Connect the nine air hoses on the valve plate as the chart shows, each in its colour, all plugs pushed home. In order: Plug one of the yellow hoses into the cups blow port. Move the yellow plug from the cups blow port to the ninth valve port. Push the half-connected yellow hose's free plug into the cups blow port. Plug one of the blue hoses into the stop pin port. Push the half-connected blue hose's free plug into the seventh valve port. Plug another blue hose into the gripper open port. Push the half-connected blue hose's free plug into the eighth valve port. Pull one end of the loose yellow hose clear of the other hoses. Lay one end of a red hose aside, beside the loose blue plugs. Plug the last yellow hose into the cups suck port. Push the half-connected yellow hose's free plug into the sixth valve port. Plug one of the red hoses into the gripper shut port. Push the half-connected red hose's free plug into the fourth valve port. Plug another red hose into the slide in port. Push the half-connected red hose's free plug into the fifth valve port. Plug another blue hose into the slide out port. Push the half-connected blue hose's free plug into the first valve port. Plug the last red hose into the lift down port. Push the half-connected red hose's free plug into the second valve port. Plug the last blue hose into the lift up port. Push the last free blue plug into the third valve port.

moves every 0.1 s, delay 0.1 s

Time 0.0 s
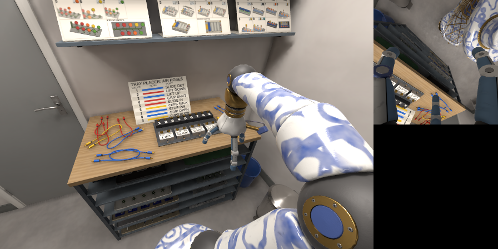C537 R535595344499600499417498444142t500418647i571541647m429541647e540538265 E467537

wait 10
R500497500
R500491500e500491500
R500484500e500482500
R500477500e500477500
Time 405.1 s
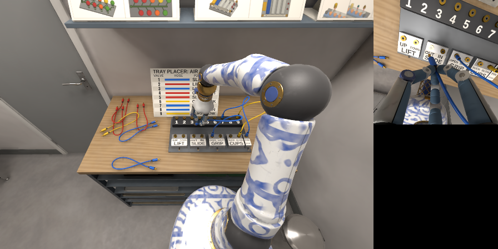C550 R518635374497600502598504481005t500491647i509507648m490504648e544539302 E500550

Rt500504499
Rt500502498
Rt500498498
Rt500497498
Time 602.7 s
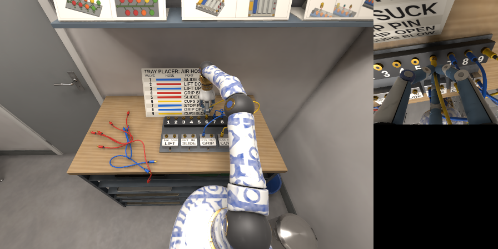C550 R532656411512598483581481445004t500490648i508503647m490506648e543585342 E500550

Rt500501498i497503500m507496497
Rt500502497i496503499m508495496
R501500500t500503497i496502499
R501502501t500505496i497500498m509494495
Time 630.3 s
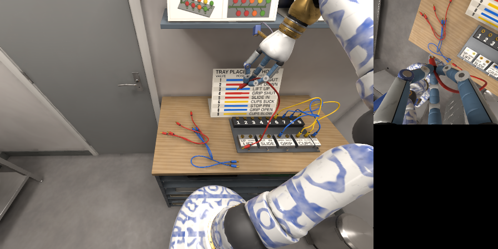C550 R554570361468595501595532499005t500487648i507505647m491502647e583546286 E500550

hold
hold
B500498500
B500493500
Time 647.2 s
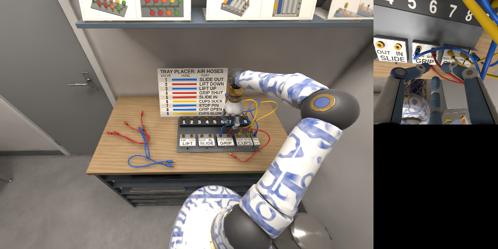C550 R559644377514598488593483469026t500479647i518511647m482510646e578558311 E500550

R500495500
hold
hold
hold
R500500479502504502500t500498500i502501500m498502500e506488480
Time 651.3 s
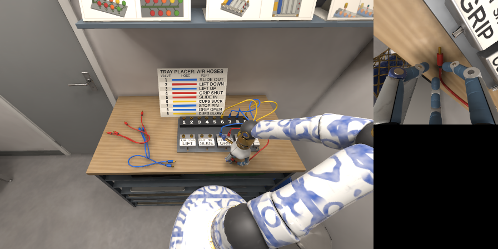C550 R561670341503600502594497534030t500477647i520512647m480511646e594556287 E500550

R500486500
R500495500
hold
hold
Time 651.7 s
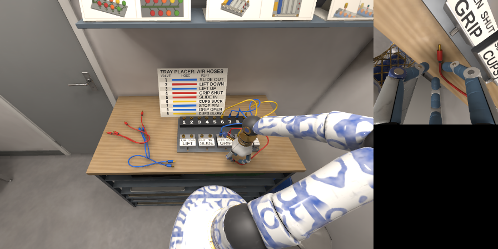C550 R561666341502600501594497534030t500477647i520512647m480511646e593554284 E500550

hold
Rt500488500i495497500m505497500
Rt500479500
Rt500478500
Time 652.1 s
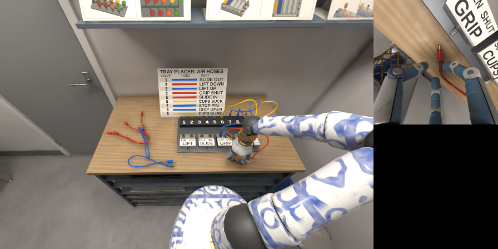C550 R561666341502600501594497534032t500467647i517510647m483510647e593554284 E500550

Rt500484500
hold
hold
hold
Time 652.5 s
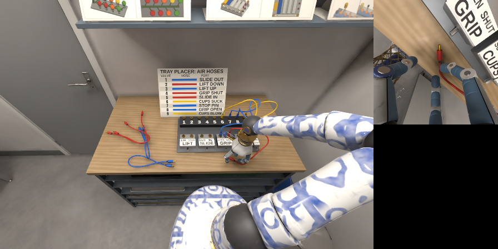C550 R561666341502600501594497534040t500451647i515509647m485508646e593554285 E500550

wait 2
R501501501500508501500
R501503501500516501500e499500501
R501503501500520501500
R501502501501520501500
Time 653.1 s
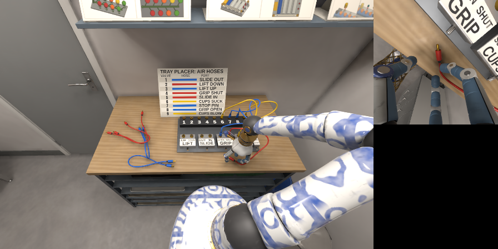C550 R562667341501600501598498520040t500451647i515509647m485508646e593554285 E500550

R501502501501520501500
R501502500500520501500e496497502
R502502500500519501500
R502502500500519501500
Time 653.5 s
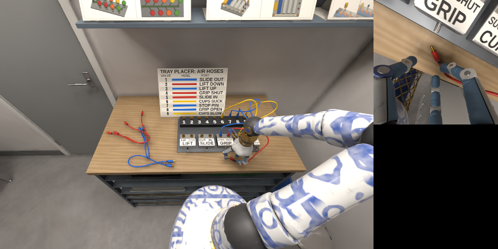C550 R563668341500600501600500490040t500451647i515509647m485508646e591552285 E500550

R501502501500520501500
R501502502500520501500e496498503
R502503502500520501500
R503505501500519501500
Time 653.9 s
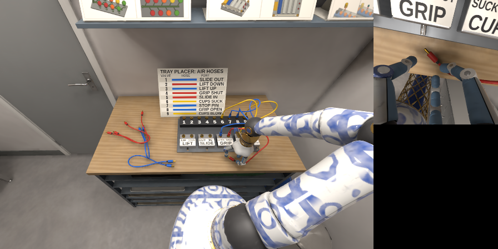C550 R564669342499600501592501462040t500451647i515509647m485508646e589551287 E500550

R503510501500518501500
R502514502500515500500
R501510502500509500500
hold
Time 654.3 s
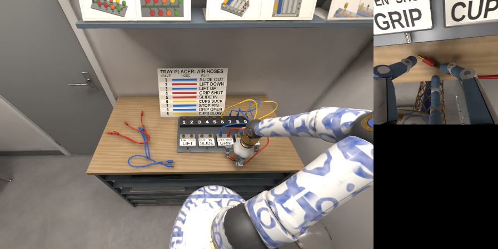C550 R565674342499600501581502441040t500451647i515509647m485508646e587551291 E500550

R501500499
hold
hold
hold
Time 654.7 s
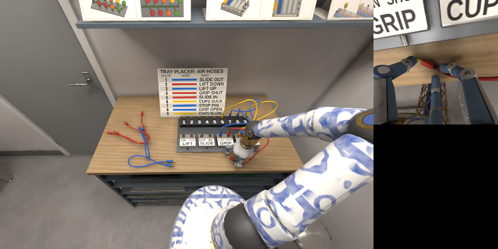C550 R565674342498600501580502440040t500451647i515509647m485508646e587551290 E500550

R500502499
R501506498501499500500
R502508498
R501506499
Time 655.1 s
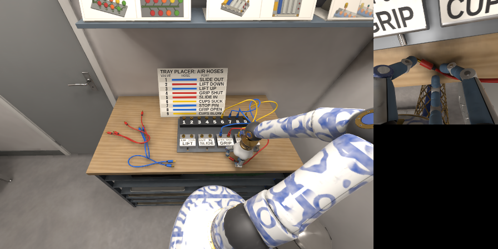C550 R566676341498600502580503441040t500451647i515509647m485508646e588552291 E500550

R500504500t500500499
Rt500501499
R500501500t500501499
hold
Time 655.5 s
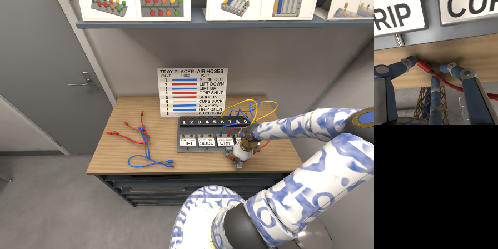C550 R566677341498600502580503441040t500451646i515509647m485508646e588552292 E500550

Rt500501500
Rt500501501
hold
Rt500501502
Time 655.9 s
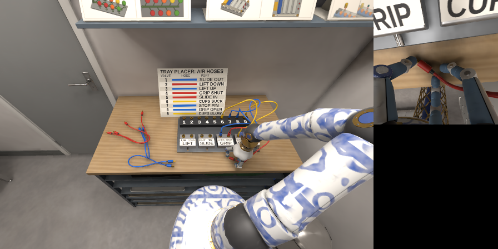C550 R566677341498600502580503441040t500451647i515509647m485508646e588552292 E500550

hold
Ri497498500m503498500
Rt500500499
Rt500500498
Rt500498498i497498500m503498500
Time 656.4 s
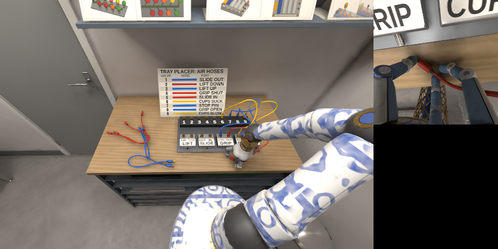C550 R566677341498600503580503441036t500451647i513507647m487507647e588552292 E500550

Rt500499498i497498500m503498500
Ri497498500m503498500
Rt500501500i497498500m503499500
Rt500502502i497499500m503499500
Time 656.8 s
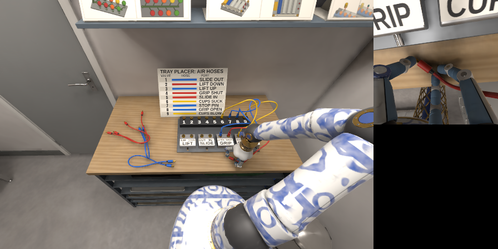C550 R566677341498600502580503441032t500450645i510506647m490505647e588552292 E500550

Ri497499500
Rt500503502i497499500m502499500
Rt500503502
hold
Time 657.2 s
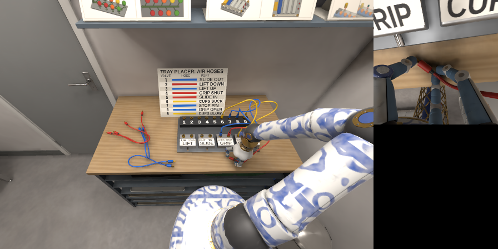C550 R566677341498600502580503441028t500452647i507504647m492504647e588552292 E500550

Rt500501501i500500499
R501500499502498504500t500500499
R502499498506494510500t500500498
R503498497510492516500t500497497
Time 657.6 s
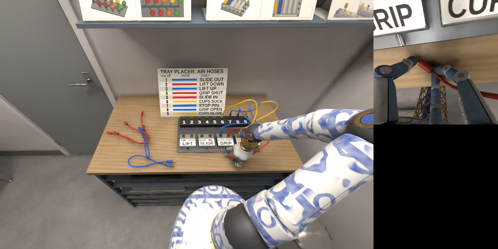C550 R566677341494600505582508443027t500452648i507504647m492504647e592554287 E500550

R504497498512493519500t500499499
R504498498513495519500t500499500e547544446
R503499499513497520500
R503500498512499521500
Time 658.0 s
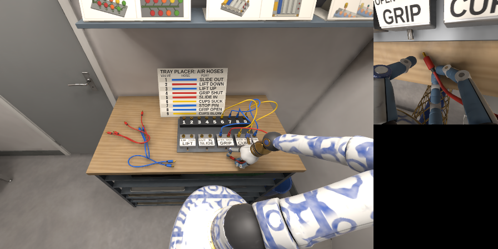C550 R566676341468593520581538454028t500451646i508504647m493504647e610570266 E500550

R504501498512500521500
R504501498513501521500
R503502498513501521500
R502502498510500516500e503561466
